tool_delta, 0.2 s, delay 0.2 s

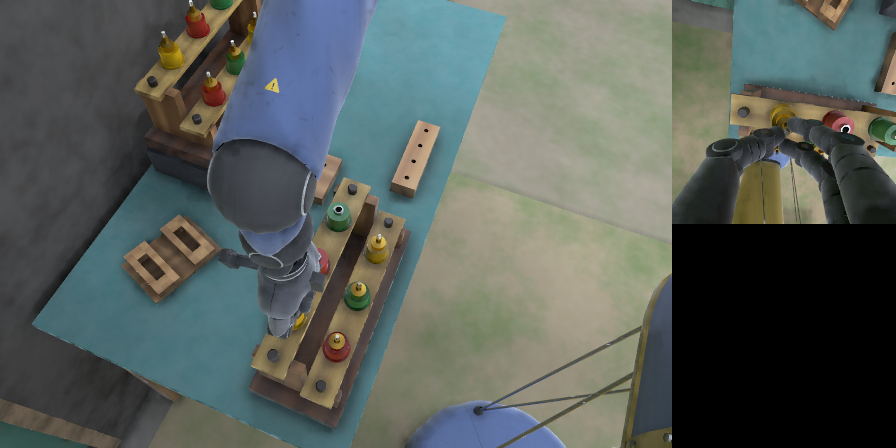R -51 703 268, 1 100 7, 30 -7 95, 0, tips 0 -10 176, 15 13 178, -15 4 175. Base. Camera 944, 2 86 50, 100 -2 0

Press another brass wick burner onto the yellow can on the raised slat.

R500498508t500514493i500485494m500497499 B500500500
